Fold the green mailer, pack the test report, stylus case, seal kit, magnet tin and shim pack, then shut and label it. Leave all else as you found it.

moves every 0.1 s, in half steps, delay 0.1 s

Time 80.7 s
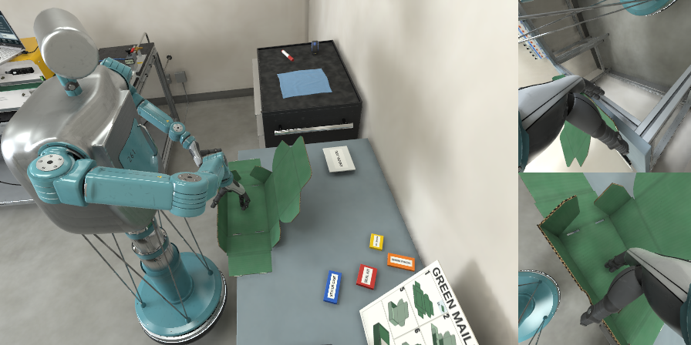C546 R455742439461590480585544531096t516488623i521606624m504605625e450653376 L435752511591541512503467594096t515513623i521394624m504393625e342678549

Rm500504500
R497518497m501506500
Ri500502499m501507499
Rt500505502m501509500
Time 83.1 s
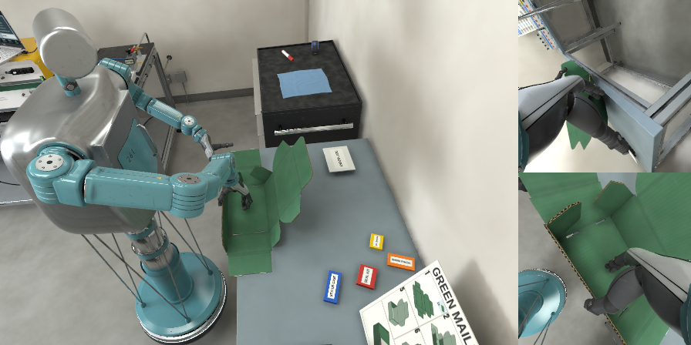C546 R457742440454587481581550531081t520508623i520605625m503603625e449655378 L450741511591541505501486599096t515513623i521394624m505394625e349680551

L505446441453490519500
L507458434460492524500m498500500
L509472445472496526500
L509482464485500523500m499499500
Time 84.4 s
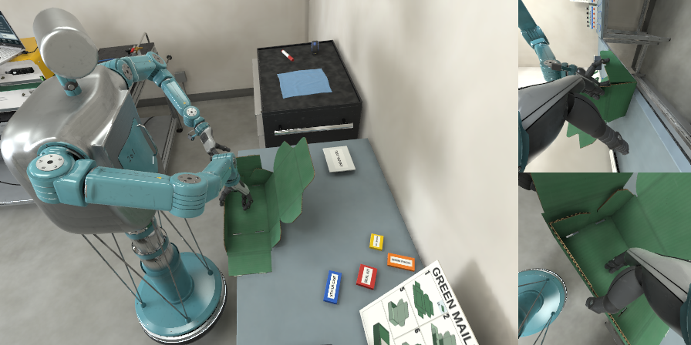C546 R457742440453586481581550531077t520511623i520604625m504602625e449655378 L451729493572569494491518598096t515513623i521394624m503394625e377661566

hold
hold
Le490508498
Lm501500500
Le490508498
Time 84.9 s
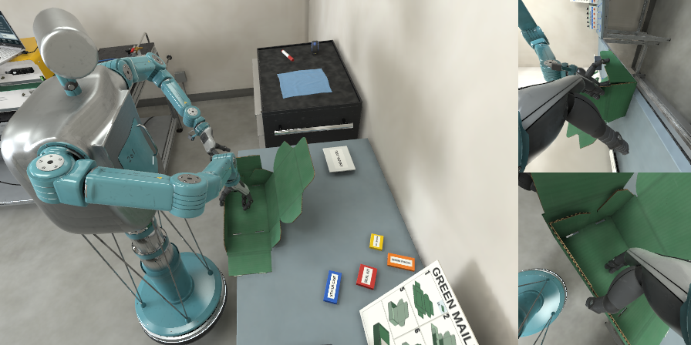C546 R457742440453586481581550531077t520511623i520604625m504602625e449655378 L451729493572569494491518598096t515513623i521394624m504393625e376661566

hold
Le492508496
hold
hold
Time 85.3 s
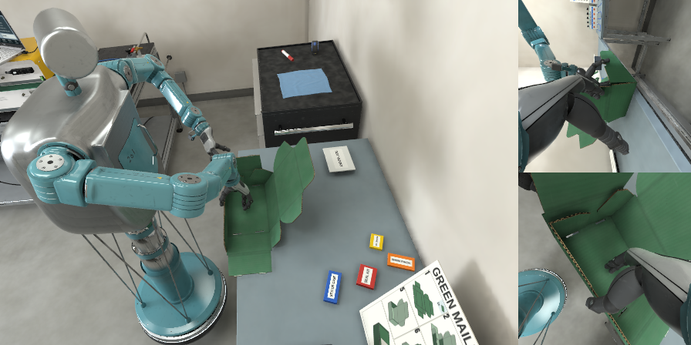C546 R457742440453586481581550531077t520511623i520604625m504602625e449655378 L451729493572569494491518598096t515513623i521394624m505393625e374663565

L503502500m500500499e492508496
Le489510496
Lm499500500
Le492508496
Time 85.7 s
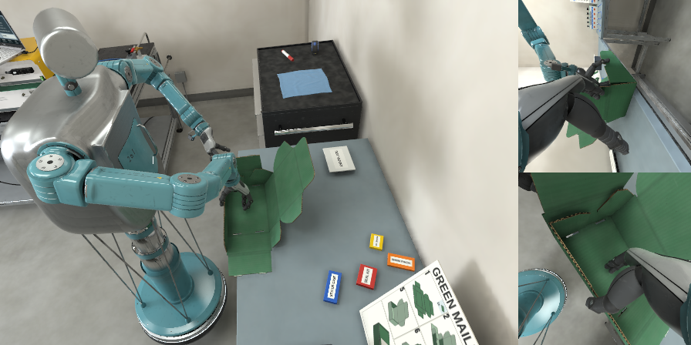C546 R457742440453586481581550531077t520511623i520604625m504602625e449655378 L451729493572569494491518598096t515513623i521394624m505394625e373664565

Lm499499500
Le488510495
L506498500501500507500t500496501i500508501m500504500
L514488501504502526500t500491501i500514501m500510500e535482507
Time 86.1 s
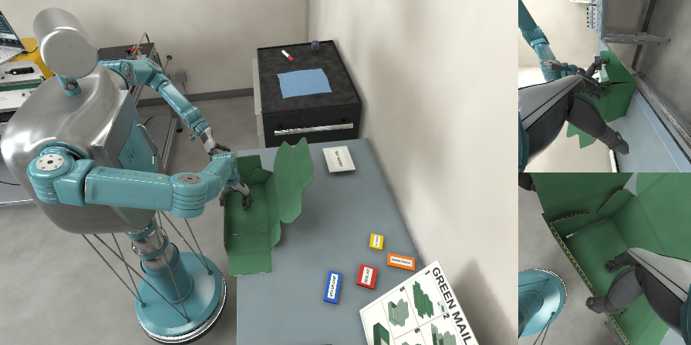C546 R457742440453586481581550531077t520511623i520604625m504602625e449655378 L451729493571571494491518598096t515512623i521397625m504395625e371665564

L525476502505506543500t500488501i500515501m500512500e557476509
R494516492 L533470498506508553500t500486500i500513500m500512500e566492497
L540468495505508559500t500487500i500512500m500512500
L550468491505506561500t500487500i500512500m500512500
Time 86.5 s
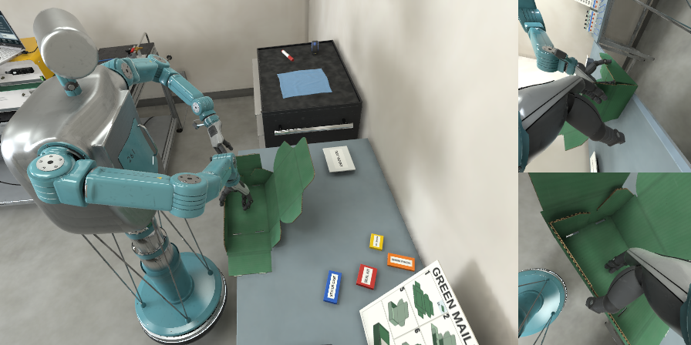C546 R457742440453586481581551531077t520511623i520604625m504602625e449655378 L456724493542591495491510599067t515495624i521416625m504411625e385664563

L556472486505504559500t500487500i500512500m500512500
L559472471507502552500t500488500i500510500m500512500
L553472455509500542500t500490500i500505500m500507500
L540482442508500528500t500498500i500503500m500505500
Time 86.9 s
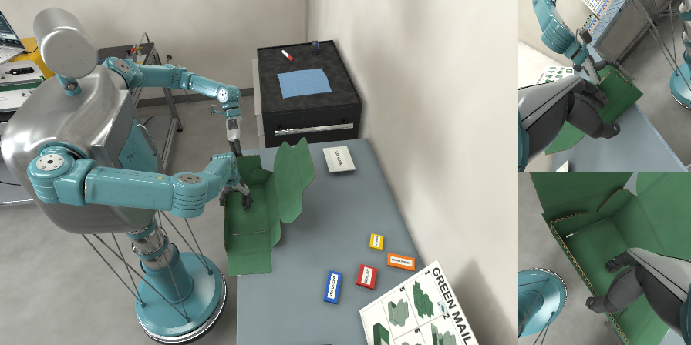C546 R457742440453586481581551531077t520512623i520604625m504602625e449655378 L465718488509600498491503600040t515482624i521428625m504426625e401669555

L527498435t500498500m500503500
L515518437i500502500m500501500
L509530443500498500500t500492499i500506499m500501500
L506544455t501485497i500509498m500503499
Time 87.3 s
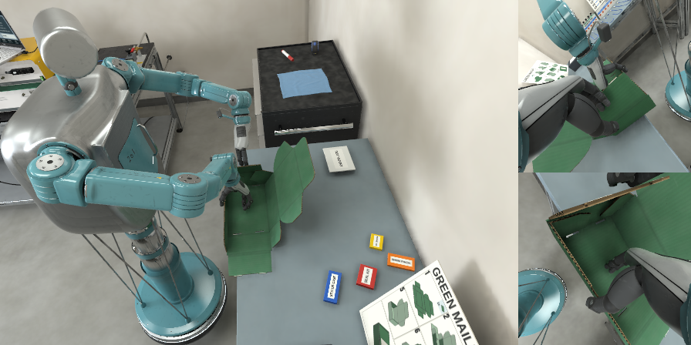C546 R457742440453586481581551531077t520512623i520604625m504602625e449655378 L469719476501600500491500600033t515479624i521431625m504431625e415672544

L507554468t500499500i500498500m500498500
L504540483m500497501
L503518495m500496502
Li500494502m500496502
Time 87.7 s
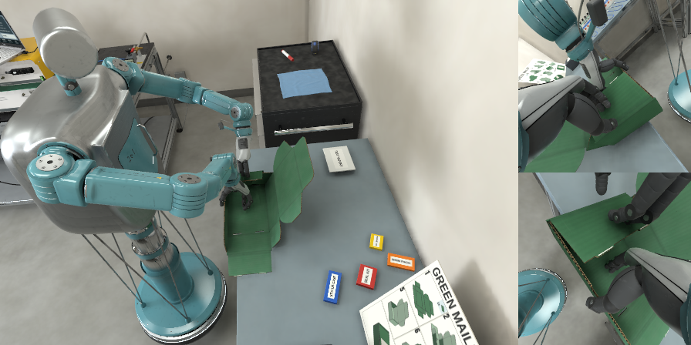C546 R457742440453586481581551531077t520512623i520604625m504602625e449655378 L470726470501600500490500600027t515475624i521435624m504432624e416676538

hold
R492512494m500505500 Li500493502m500495502
R484474493496498498500t500501500m500502500 L502508499i500492501
R475428492495498488500t500499500i500499500m500500501 Li500491501
R497394497500500479500t499493500i500502499m500501500e517424477 Li500491501m499496501
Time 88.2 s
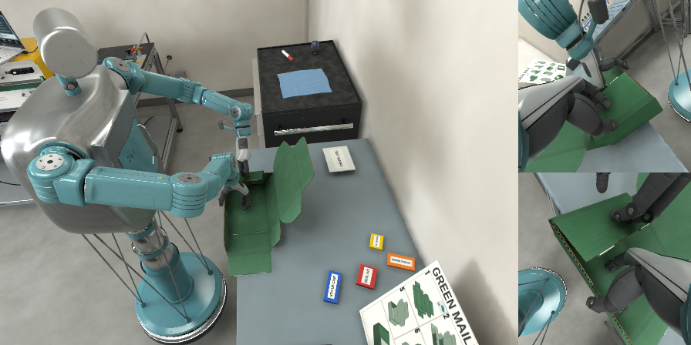C546 R456740440454586480581550531077t519512623i520604625m504605625e449654377 L470726470501600499490501600030t515476624i521433625m504430625e416676538

R521388500505500478500t498482501e514420483
R545390504507500478500t497478500
R559394505509500479500i501501500 Li500494501m500498501
R566402504507500486500t498492498 Lm500499501
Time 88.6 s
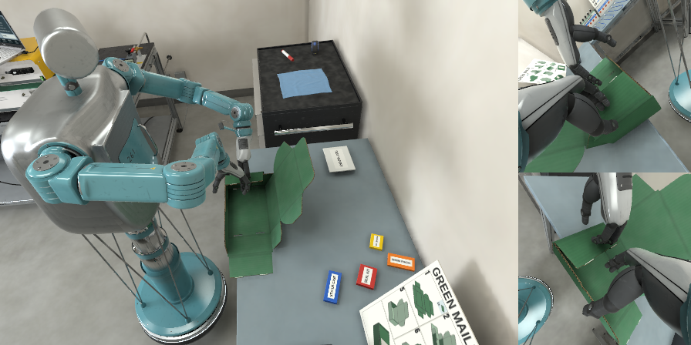C546 R460718440470594482588535532096t517495625i520606624m504606625e452638372 L470726470501600499490501600033t515476624i521429625m504428626e416676538

R570410506506500492500
R579414509505504496500e497454497 Li500496501
R586416508506506498500e498458507 Li500497501m500501500
R593416508506508498500
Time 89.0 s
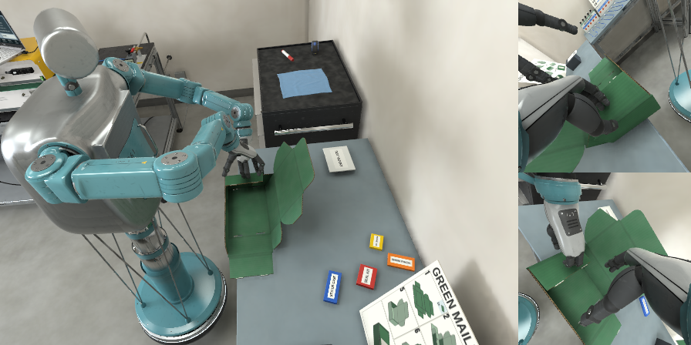C546 R477696441477597488591526532096t515488623i521606624m504606625e452626370 L470726470501600499490501600034t515476624i521428626m504427626e416676538

R597422506504508499500
R599432505504508499500 Li500498500m500502499
R600446507503508497500 L500506503
R595470506
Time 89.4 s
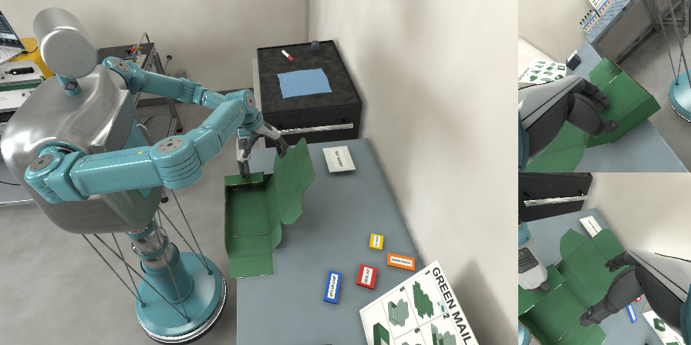C546 R495681443476597492593525528096t515487623i521606624m504606625e452623374 L470726469501600499490501600033t515476624i521428626m504429626e416676538

R589490509500504497500 Li501498500
R577506508
R556526505 Li501499500
R538542502
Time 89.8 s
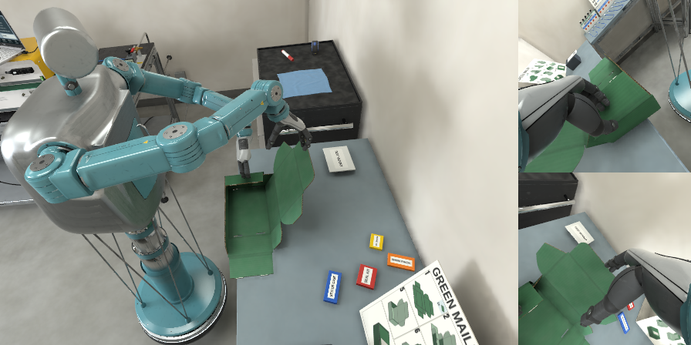C546 R513678444477597494594524525096t515487623i521606624m504606625e451626390 L471726469501600499490501600033t515476624i521428625m504430625e416676538

R531548500 Li500500501
R514546501
R487542500 Li500500501
R465522496500500500500
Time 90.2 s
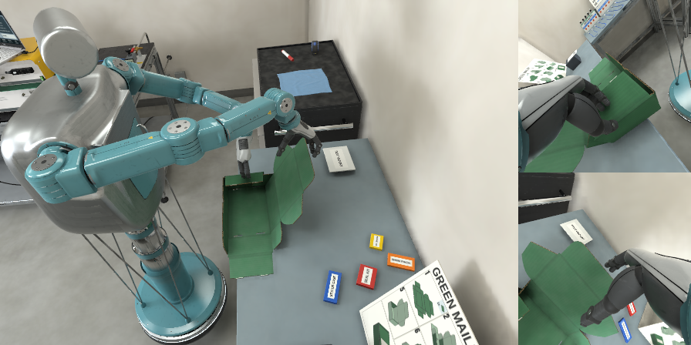C546 R519686445477597494594524525096t515487623i521606624m504606625e448632401 L471726469501600499490501600033t515476624i521428626m504430625e416676537

R447488493 Li500501500
R432468495500500500500i500499500 Li500501500
R423470492500500497500
R418480491502500490500
